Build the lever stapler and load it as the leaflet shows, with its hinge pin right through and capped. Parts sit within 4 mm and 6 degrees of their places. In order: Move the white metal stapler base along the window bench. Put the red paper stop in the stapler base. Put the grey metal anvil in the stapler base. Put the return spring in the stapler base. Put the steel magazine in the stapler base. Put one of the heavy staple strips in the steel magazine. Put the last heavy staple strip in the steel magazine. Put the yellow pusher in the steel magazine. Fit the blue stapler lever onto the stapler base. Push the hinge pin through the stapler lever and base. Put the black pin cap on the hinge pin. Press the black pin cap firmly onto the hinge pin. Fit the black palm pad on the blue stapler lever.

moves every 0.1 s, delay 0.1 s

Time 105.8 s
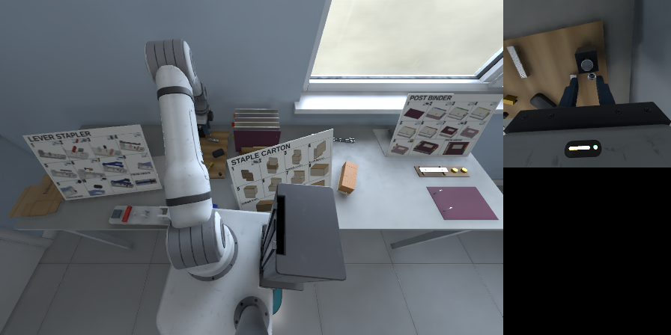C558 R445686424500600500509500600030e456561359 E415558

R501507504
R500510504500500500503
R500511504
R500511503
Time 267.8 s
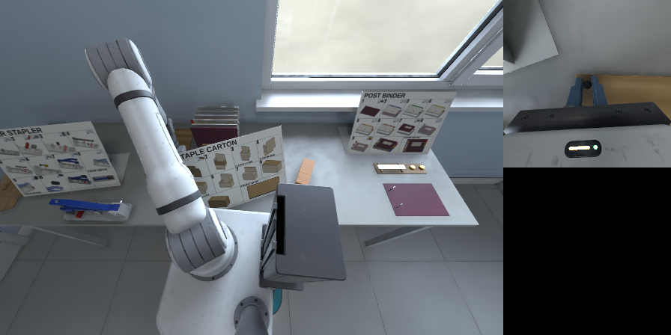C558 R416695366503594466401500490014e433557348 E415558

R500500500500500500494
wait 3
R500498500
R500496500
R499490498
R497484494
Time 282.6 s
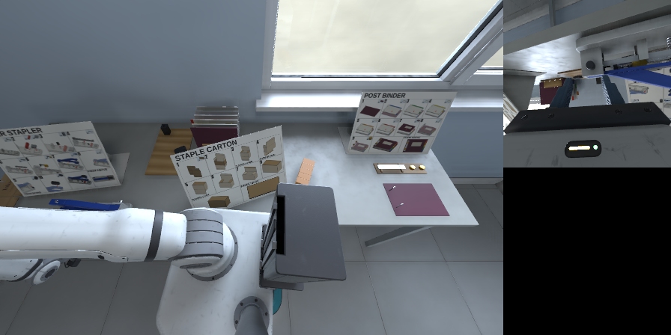C558 R368678309525558577405498532050e388556267 E415558

R502495503490513505500
R502496503491513506504
R501498503492513507500
R500499503493513508504
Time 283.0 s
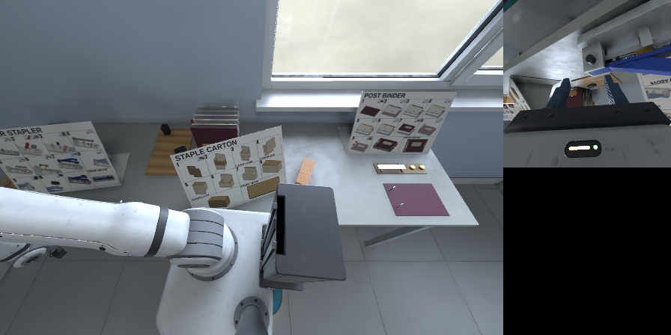C558 R368676310534570562414497550058e391551274 E415558

R501500502493514508500
R501500502492514508504
R500499503492513508500
R500498503492513507504
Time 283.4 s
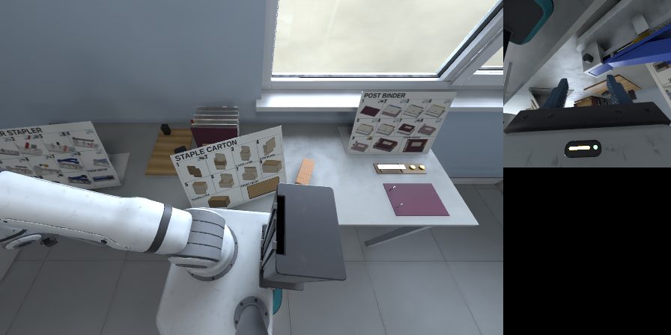C558 R369676312536582545428493569066e395547281 E415558

R500498503493514507500
R500499503493514508504
R501499503492513508500
R501499503492513508504
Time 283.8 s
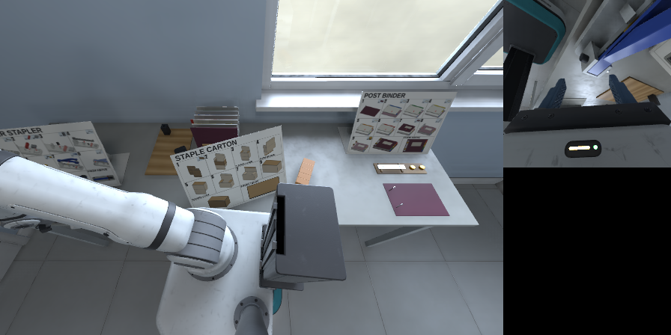C558 R369675313533590528444495583074e399544287 E415558

R500499503493513508500
R499499503493513508500
R498500503494514508500
R498502503495514509504
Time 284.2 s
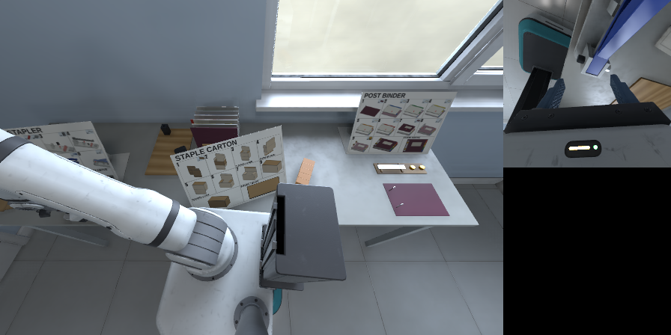C558 R368675314527595514460498592078e403541293 E415558

R497506503496514509500
R497508503497514510500
R497509503498514510500
R497508503498513510500
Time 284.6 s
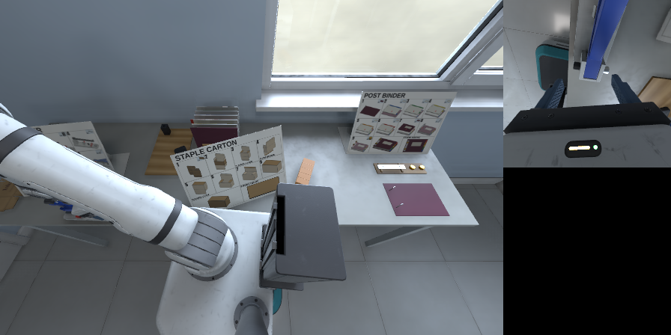C558 R367678316514599504483498599082e405541297 E415558

R496508504498513510500
R497507504499512509505
R498505503499510506500
R499502501499506504500
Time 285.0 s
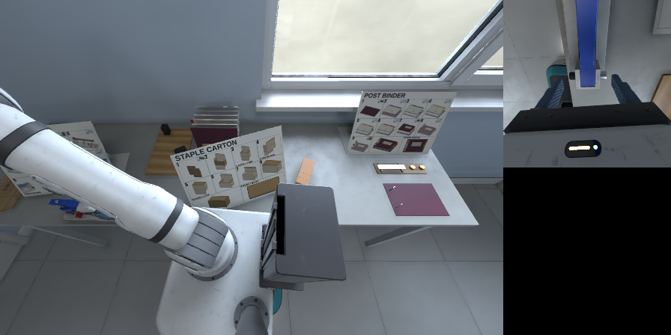C558 R366681317503600501500499600082e406541300 E415558

R499501501500503502500
R500500501500501501497
R500500500
hold
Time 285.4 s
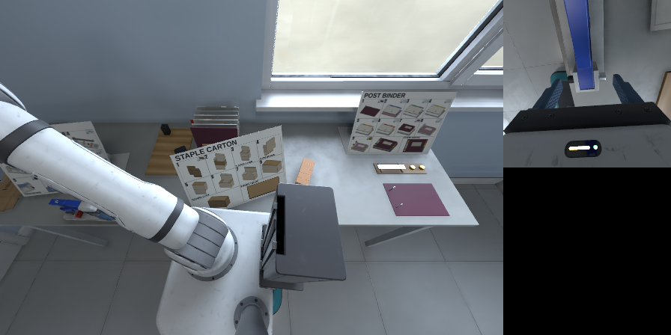C558 R366681317500600500504500600084e406540300 E415558

hold
hold
R500502500
R500505500
R500508499
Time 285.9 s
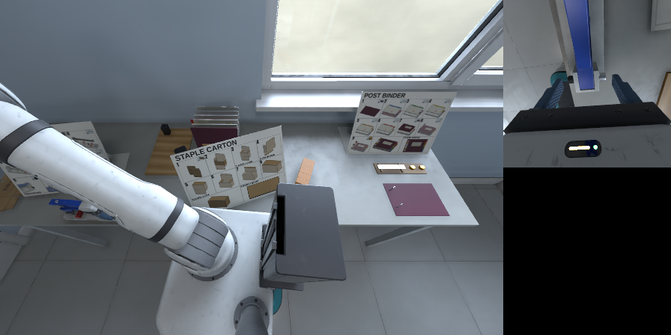C558 R365683317500600500504500600084e405541301 E415558

R500509498
R500509499
R500509500
R501507500
